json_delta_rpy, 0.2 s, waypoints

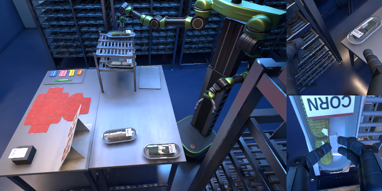R 455 -897 524, 22 3 -97, 37 92 11, 10, tips 0 -14 144, 12 13 146, -12 13 146. L 381 245 324, 73 46 -51, 32 -88 -34, 116, tips 0 68 146, 12 -66 147, -12 -66 147. Base. Camera 1218 717 1289, -39 -61 -69, -84 54 0

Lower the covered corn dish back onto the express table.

{"right": {"position": {"x": -0.5, "y": 0.6, "z": 5.4}, "rotation": {"roll": -0.2, "pitch": 0.0, "yaw": 0.0}, "grip": 0.00, "thumb": {"thumb_x": 0.0, "thumb_y": 23.0, "thumb_z": -12.0}, "index": {"index_x": 0.0, "index_y": -21.0, "index_z": -10.0}, "middle": {"middle_x": 0.0, "middle_y": -21.0, "middle_z": -10.0}}, "left": {"position": {"x": -0.3, "y": 0.9, "z": -0.2}, "rotation": {"roll": -0.1, "pitch": 0.0, "yaw": 0.0}, "thumb": {"thumb_x": 0.0, "thumb_y": -0.6, "thumb_z": 0.1}, "index": {"index_x": 0.0, "index_y": 0.0, "index_z": -0.2}, "middle": {"middle_x": 0.0, "middle_y": 0.0, "middle_z": 0.1}}, "base": {"forward": -0.1, "left": 0.0, "turn_left": 0.0}}
